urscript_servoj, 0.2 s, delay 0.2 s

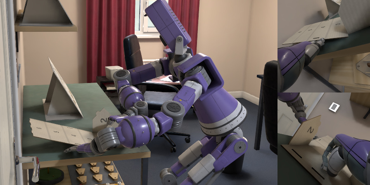R joints 109 -1 -109 102 -6 -72 102, 489 230 832, 51 33 -79, 67 42 61, 0, tips 16 42 105, 19 51 108, 7 45 63, -10 43 55. L joints 89 54 -47 40 118 -73 -83, 598 424 793, 14 -19 -97, -58 77 -24, 29, tips 55 -104 74, 26 -143 97, 4 -153 102, -17 -145 97. Torso joints 328. Base. Camera 639 1829 1460, -17 -95 -25, -99 16 3
servoj([1.9044, -0.0132, -1.9105, 1.7762, -0.1132, -1.2591, 1.7759]) # right
rq_move(255) # right
set_thumb([0.016, 0.042, 0.105]) # right
set_index([0.019, 0.051, 0.108]) # right
set_middle([0.007, 0.045, 0.063]) # right
set_ring([-0.010, 0.043, 0.055]) # right
servoj([1.5566, 0.9366, -0.8237, 0.7047, 2.0513, -1.2713, -1.4525]) # left
rq_move(177) # left
set_thumb([0.055, -0.104, 0.074]) # left
set_index([0.026, -0.143, 0.097]) # left
set_middle([0.004, -0.153, 0.102]) # left
set_ring([-0.017, -0.145, 0.097]) # left
set_torso([0.328])
set_base([0.000, 0.000, 0.0000])

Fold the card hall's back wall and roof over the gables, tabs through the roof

servoj([1.8926, -0.0136, -1.9234, 1.7560, -0.1350, -1.2480, 1.7876]) # right
rq_move(254) # right
set_thumb([0.018, 0.049, 0.101]) # right
set_index([0.021, 0.042, 0.102]) # right
set_ring([-0.010, 0.043, 0.056]) # right
servoj([1.7011, 0.9533, -0.9081, 0.6911, 2.0553, -1.4678, -1.4993]) # left
set_thumb([0.056, -0.104, 0.074]) # left
set_index([0.026, -0.144, 0.097]) # left
set_base([0.000, 0.000, 0.0004])
